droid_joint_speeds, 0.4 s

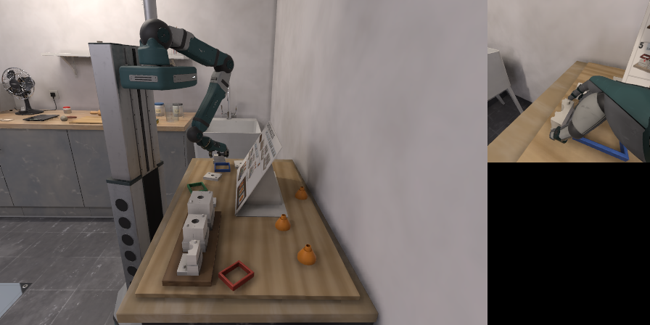R joints -59 100 117 -87 52, 197 295 60, -21 57 -79, 94 34 0, 47, tips 15 4 125, 15 90 126, 6 43 74. Torso joints 985. Base. Camera 626 -952 528, -21 91 -36, 97 24 2

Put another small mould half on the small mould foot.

[0.00, 0.01, -0.02, 0.01, 0.00, 0.57, 0.000, 0.012, 0.000, 0.000, -0.013, 0.000, 0.000, 0.000, 0.000, 0.000, 0.000, 0.000, 0.000]
